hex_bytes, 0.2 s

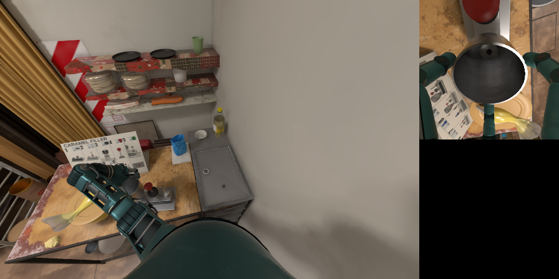R -411 678 295, -1 100 0, -52 0 -86, 105, tips 0 -61 153, 53 31 152, -52 30 153. Base. Head 0 48. Camera 1733, 0 74 67, 100 0 0

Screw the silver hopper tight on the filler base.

8097FB7F780A801BBB6338007A980087984980D78584680D800800800800800
